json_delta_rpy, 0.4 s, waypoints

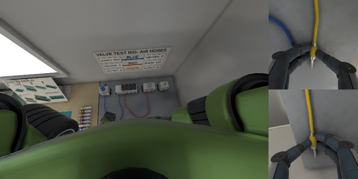R 32 -427 868, 0 0 -100, 100 -7 0, 7, tips 0 -12 144, 12 12 146, -12 12 146. L 82 187 866, 0 0 -100, -100 7 0, 7, tips 0 12 144, 12 -12 146, -12 -12 146. Base. Head -5 69. Camera 86 -5 1819, 36 -3 -93, -8 -100 0

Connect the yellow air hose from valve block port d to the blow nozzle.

{"right": {"position": {"x": -0.2, "y": 0.9, "z": 26.1}, "rotation": {"roll": 0.0, "pitch": 0.1, "yaw": -0.2}, "grip": 0.00, "thumb": {"thumb_x": 0.0, "thumb_y": 21.5, "thumb_z": -11.6}, "index": {"index_x": 0.0, "index_y": -18.4, "index_z": -8.4}, "middle": {"middle_x": 0.0, "middle_y": -17.6, "middle_z": -8.2}}, "left": {"position": {"x": -1.8, "y": 0.8, "z": 25.0}, "rotation": {"roll": 0.0, "pitch": 0.1, "yaw": -0.2}, "grip": 0.00, "thumb": {"thumb_x": 0.0, "thumb_y": -21.5, "thumb_z": -10.8}, "index": {"index_x": 0.0, "index_y": 17.5, "index_z": -7.4}, "middle": {"middle_x": 0.0, "middle_y": 17.3, "middle_z": -7.4}}}
